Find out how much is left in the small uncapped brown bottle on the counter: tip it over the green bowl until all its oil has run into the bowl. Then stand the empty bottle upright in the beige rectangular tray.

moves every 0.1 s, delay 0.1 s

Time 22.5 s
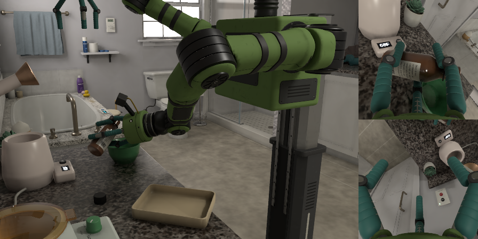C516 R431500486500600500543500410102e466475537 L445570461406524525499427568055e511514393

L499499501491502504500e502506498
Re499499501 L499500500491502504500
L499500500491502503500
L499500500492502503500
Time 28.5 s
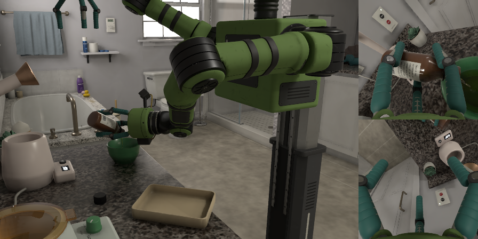C516 R431500486500600500543500410102e467475536 L446564470404508525527527593055e508517400

L502498505491501503500
L502498505491501503500e499500503
L503498505491501503500e500504501
L503498504491500503500
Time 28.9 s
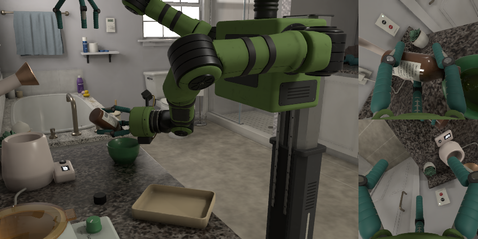C516 R431500486500600500543500410102e467475536 L447564472404507526526537589055e507516403

L503498504491500503500
L503498505491501503500
L502498505491501503500
L502499505492501503500
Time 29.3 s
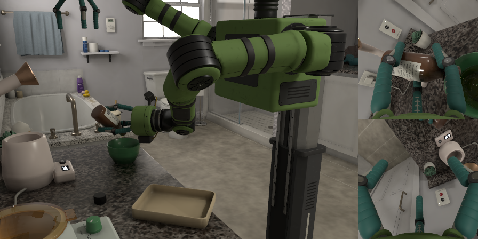C516 R431500486500600500543500410102e467475536 L447563473403506525525547585055e506516404

L502499504493500503500
L501498504494500502500
L501498503495500501500
L501499502496500501500
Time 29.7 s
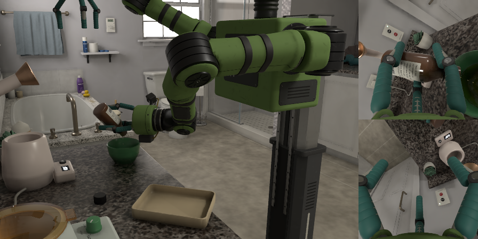C516 R431500486500600500543500410102e467475536 L448563475403505525524555580055e505515406

hold
hold
hold
hold
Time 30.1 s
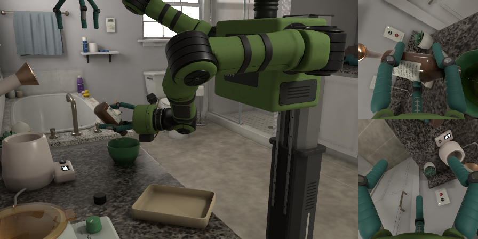C516 R431500486500600500543500410102e467475536 L448562475403505525523557579055e505515407

hold
hold
hold
hold
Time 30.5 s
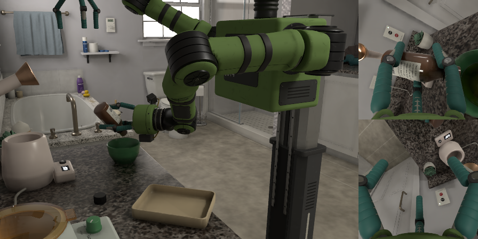C516 R431500486500600500543500410102e467475536 L448562475403505525523557579055e505515407

hold
hold
hold
hold
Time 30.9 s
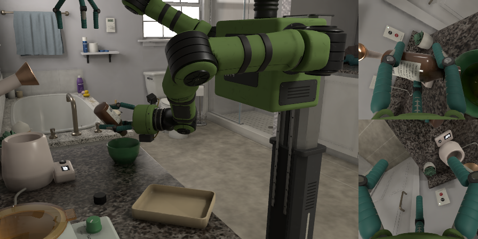C516 R431500486500600500543500410102e467475536 L448562475403505525523557579055e505515407

hold
hold
hold
hold
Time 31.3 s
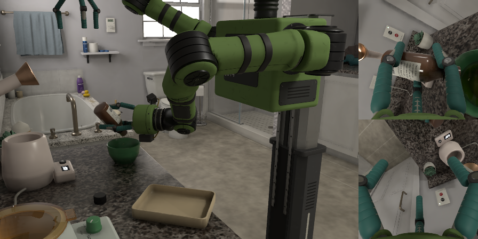C516 R431500486500600500543500410102e467475536 L448562475403505525523557579055e505515407

hold
hold
hold
hold
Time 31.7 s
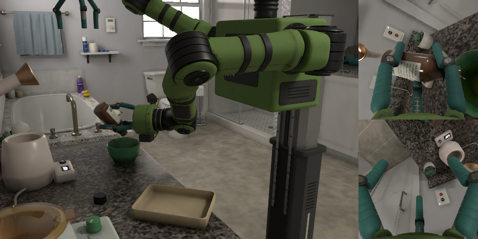C516 R431500486500600500543500410102e467475536 L448562475403505525523557579055e505515407

hold
hold
hold
hold
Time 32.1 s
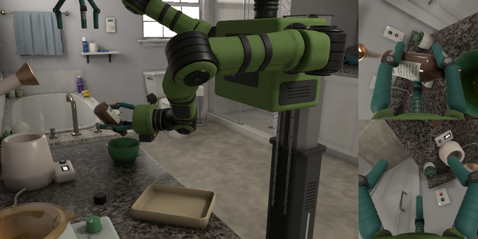C516 R431500486500600500543500410102e467475536 L448562475403505525523557579055e505515407

hold
hold
hold
hold
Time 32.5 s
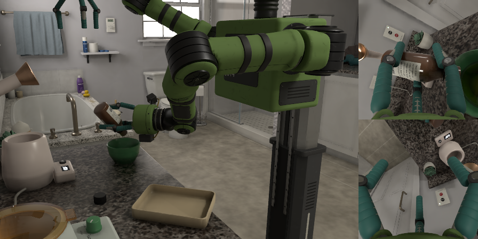C516 R431500486500600500543500410102e467475536 L448562475403505525523557579055e505515407

hold
hold
hold
hold
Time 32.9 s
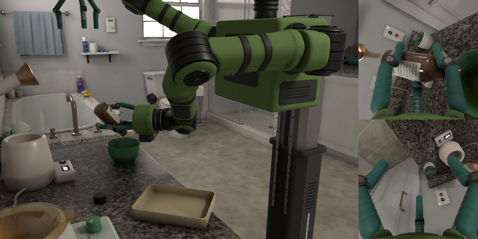C516 R431500486500600500543500410102e467475536 L448562475403505525523557579055e505515407

hold
hold
hold
hold
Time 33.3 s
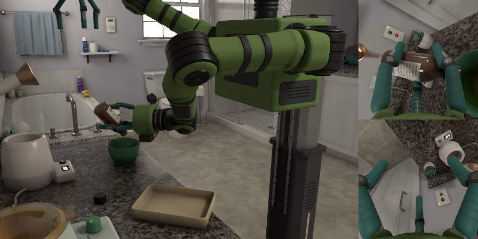C516 R431500486500600500543500410102e467475536 L448562475403505525523557579055e505515407

hold
hold
hold
hold
